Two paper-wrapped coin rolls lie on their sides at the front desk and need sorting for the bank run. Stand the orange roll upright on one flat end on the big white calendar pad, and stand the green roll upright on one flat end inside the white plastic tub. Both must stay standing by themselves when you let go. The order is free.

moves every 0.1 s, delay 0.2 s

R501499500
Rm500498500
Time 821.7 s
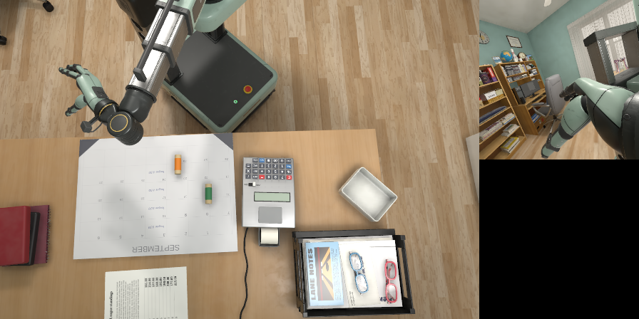C578 R380713343413548510494469595096t515488623i521606624m504606625r487607622e435702337

Ri498500500m500481499r500489501
Ri496500500m500456485r500458494
Ri495500500m502446462r502437467
Rm502461457r503451448
Ri498500500m502484471r502480459
Rr501497481
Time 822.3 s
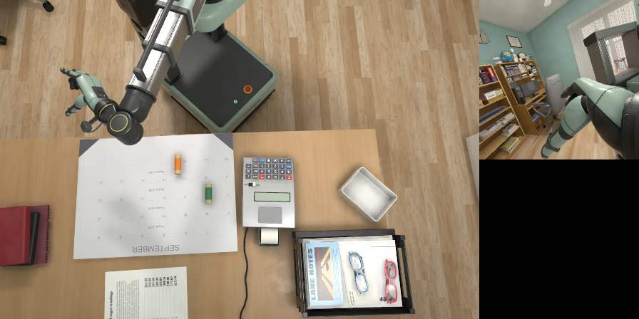C578 R380713343413548510494469595075t515488623i517605624m505551598r489548601e435702337

Rm500499494r500499493
Ri500499500m500500495r500501495
R503501499500498500500t500503501i500496501
R505503498499496499500t500507501i500494501
R511507496498491497500t500510501i500492501
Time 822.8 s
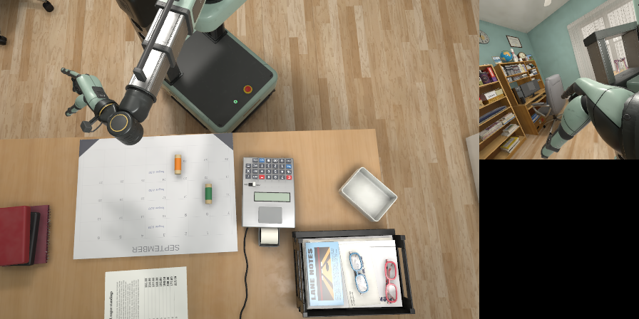C578 R380713343413548510494469595071t515488623i515604624m506543575r490540567e435702337

R517512494497486496500t500510500i500490500
R525519492496481494500t500510500i500490500
R532526488496477493500t500510500i500490500
R537532486496475492500t500511500i500490500
R540536484497475491500t500511500i500489500
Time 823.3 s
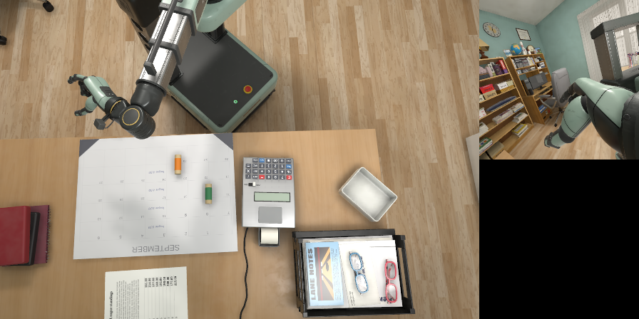C578 R385718341415552495478472594049t515503624i515589625m506543574r490541566e442703341

R541538483497475491500t500504500i500495500
R542539482498475490500t500503500i500496500
R542538482499475490500t500503500
R542539482500475490500
R542539482500474490500t500503500i500496500
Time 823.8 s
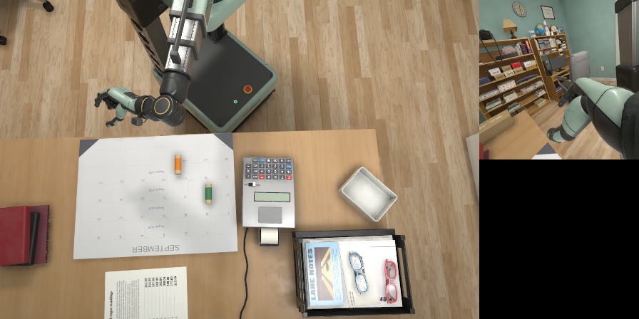C578 R401733333428560467446480582032t515514624i515578625m506543574r490541566e457709353

R542539482501474490500t501511498i501487498m500500498r500500498
R541539481502474490500t500502500i500498500m501500500r500499500
R541539481503475490500t499498500i499505500m500500501
R541539480504475491500t499495501r500500501
R541539480504475491500
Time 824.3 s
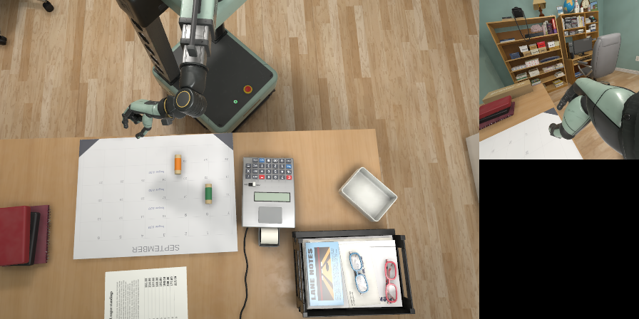C578 R418748326451569447420487558022t516521624i516571625m507543573r490540566e467717363

R540539480505474492500
R540540480506474492500
R537539481506474493500
R534539482507475493500
R528538485507476494500
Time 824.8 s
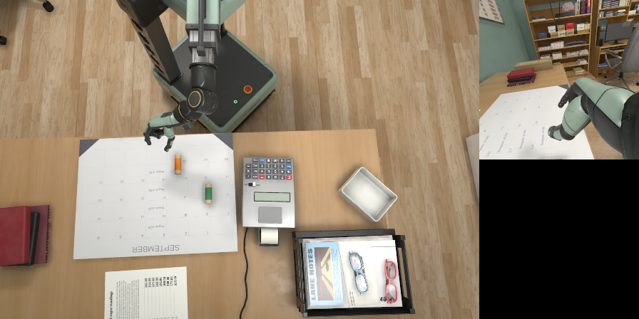C578 R434764318478576440404494528028t515517624i515577625m506543574r490540566e473724368

R521537488507479495500
R513534493505483497500
R507529496503489498500
R504523498502494499500
R502516499
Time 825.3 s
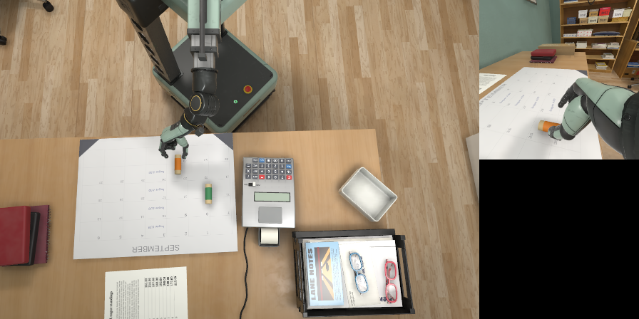C578 R444779313500582443400499500028t515517624i515577625m506543574r490540566e473732369

hold
R500504500
hold
hold
hold
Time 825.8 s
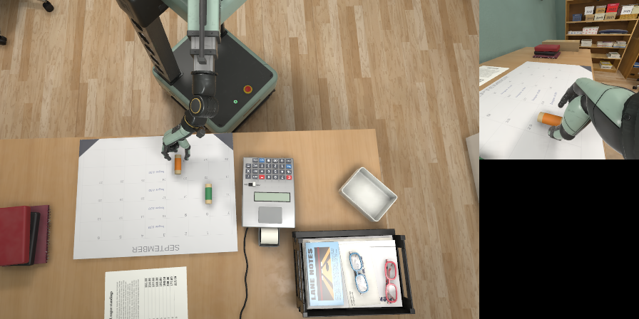C578 R445784313502583444400500496028t515517624i515577625m506543574r490540566e472737369

R500501499t500503500i500499501
R500502498t500502500i500500501
R500504497t501512498i501490499m500500499r500500499
R500506497t500501500i500497500m500500499r500500499
R500507497t501507499i501492499
R500507497t499496501i499502501m500500501r500500501
R500507497
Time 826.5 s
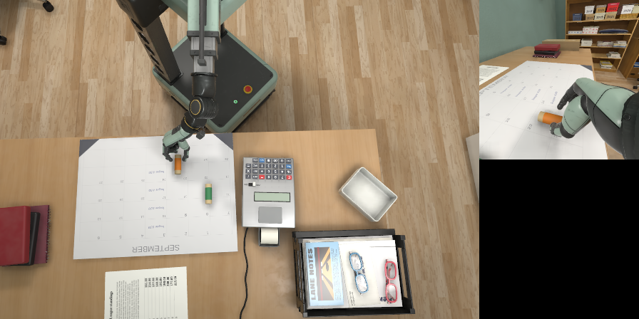C578 R445786312502583444400500496019t515523624i515572625m506543574r490540565e472738369

R500507497i499503500
R500507498t500498500
R500507498
R500507498
R500507499
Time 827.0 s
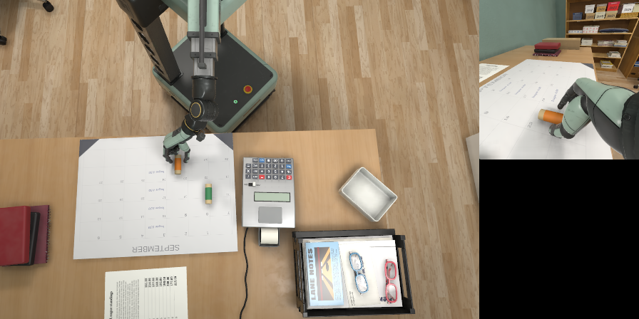C578 R445789311502583444400500496023t515520625i515573625m506543575r490540566e472740367

R500508499
R500508500
R500507500
R501507500
R501507500
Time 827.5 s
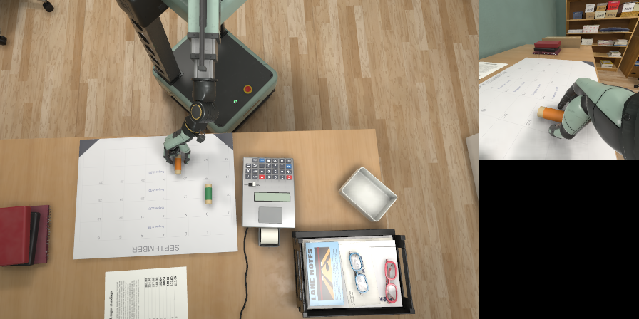C578 R445792311502583444400500496023t515520624i515573625m506543575r490540566e471743367

R500499499
R500499499
hold
Rt499500500i500501500
Rt499500500
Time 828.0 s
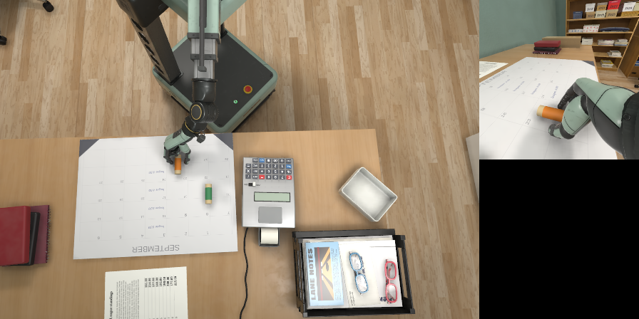C578 R445792311502583444400500496023t516520624i515573625m506543575r490540566e471743367

hold
Rt499502500i500499500
R501499499500499500500t500505500i500495500
hold
Rt500505500i500495500
Rt500504500i500495500
R500499500t500504500i500495500
Rt500504500i500495500
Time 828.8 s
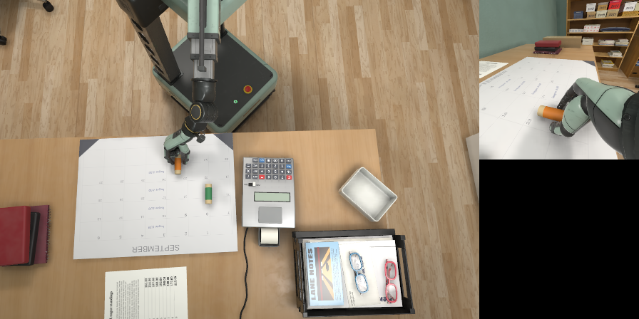C578 R445792311503583444400500495015t515526624i515569625m506543574r490540566e471743367

Rt500504500i499500500
R501499500t500504500i500501500
Rt499500500i500498500
Rt501514495i503483495m500500498r500500498
Rt503529488i505469487m500500497r500500497
Rt505539480i508461479m500500497r500500497
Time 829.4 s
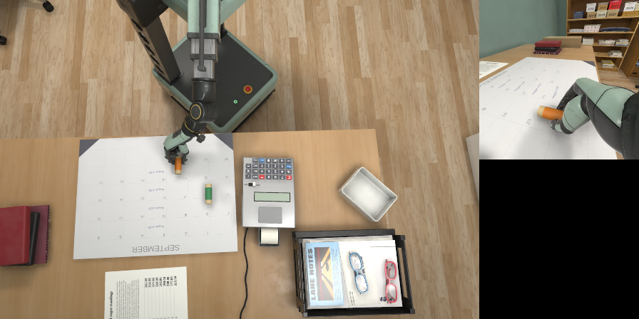C578 R445792311503583444400500495009t515530625i515566626m506543575r490540566e471743367

Rm500500497r500500497
Rm500500497r500500497
Rm500500497r500500497
Rm500500497r500500497
R500497500
